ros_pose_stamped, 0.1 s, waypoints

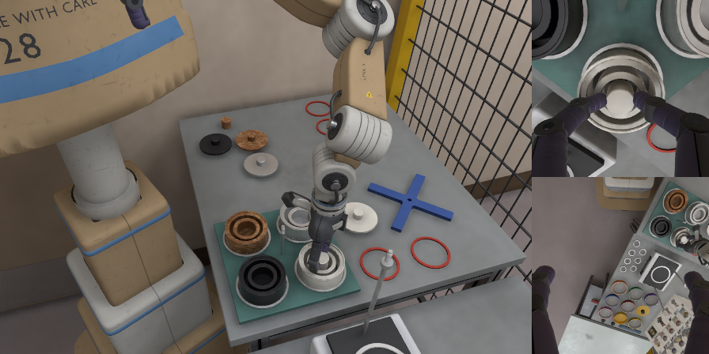R 282 -35 586, 0 0 -100, 0 100 0, 126, tips 0 -74 146, 0 74 147. L 351 272 68, 0 0 -100, -41 91 0, 24, tips 0 20 146, 0 -20 146. Base. Camera 660 -111 740, -57 45 -69, 63 78 -1
right_pose: {position: {x: 0.2819, y: -0.0351, z: 0.5859}, orientation: {x: 0.000, y: -1.000, z: 0.001, w: 0.001}}
right_gripper: {position: 0.1261}
right_thumb: {thumb_x: 0.0000, thumb_y: -0.0744, thumb_z: 0.1461}
right_index: {index_x: 0.0000, index_y: 0.0736, index_z: 0.1467}
left_pose: {position: {x: 0.3505, y: 0.2723, z: 0.0678}, orientation: {x: 0.210, y: -0.978, z: 0.001, w: 0.000}}
left_gripper: {position: 0.0241}
left_thumb: {thumb_x: 0.0000, thumb_y: 0.0203, thumb_z: 0.1457}
left_index: {index_x: 0.0000, index_y: -0.0205, index_z: 0.1465}
base: {forward: 0.0000, left: 0.0000, turn_left: 0.000}

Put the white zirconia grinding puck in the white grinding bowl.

right_pose: {position: {x: 0.2814, y: -0.0353, z: 0.5856}, orientation: {x: 0.000, y: -1.000, z: 0.001, w: 0.000}}
left_pose: {position: {x: 0.3523, y: 0.2742, z: 0.0681}, orientation: {x: 0.211, y: -0.978, z: 0.001, w: 0.000}}
left_gripper: {position: 0.0096}
left_thumb: {thumb_x: 0.0000, thumb_y: 0.0095, thumb_z: 0.1418}
left_index: {index_x: 0.0000, index_y: -0.0044, index_z: 0.1411}
base: {forward: 0.0000, left: 0.0001, turn_left: -0.001}
